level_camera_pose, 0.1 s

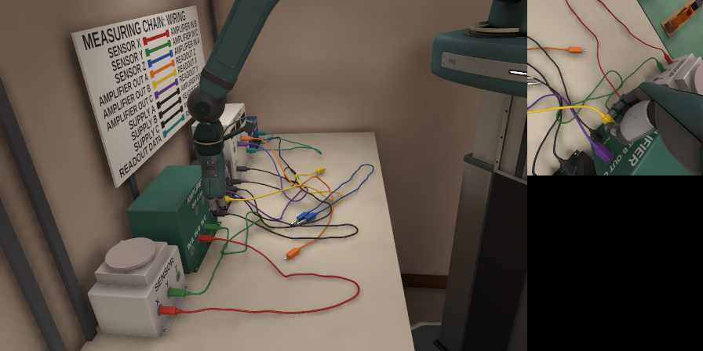R -140 448 821, -3 80 61, -12 60 -79, 8, tips 16 39 122, 23 62 124, 6 62 124. Base. Camera 567, -4 44 90, 100 9 0
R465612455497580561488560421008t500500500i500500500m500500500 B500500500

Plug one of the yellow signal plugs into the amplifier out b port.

R465613455497580561488560421000t502527486i498485495m499485493
